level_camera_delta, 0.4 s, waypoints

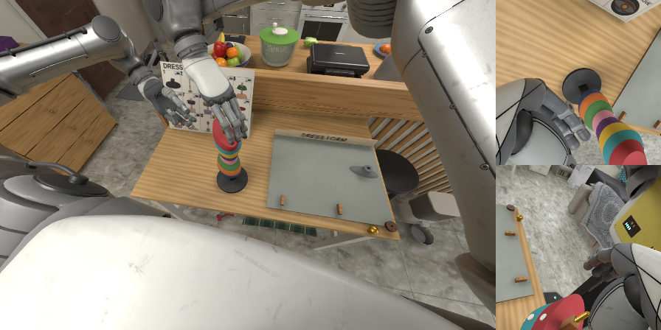R -59 309 326, 2 100 0, 56 -1 -83, 104, tips 7 -27 126, 25 128 125, 7 129 126, -11 129 121. L -179 355 385, 78 10 -62, 5 -99 -9, 27, tips 14 -24 135, 25 -68 137, 7 -66 137, -11 -43 72. Base. Camera 655, 0 86 52, 100 0 0

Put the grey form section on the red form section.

R499465500500500500500t500500500i500500500m500499500r500499500 L500500500500500500501t500500500i500500500m500500500r500500500 B500500500
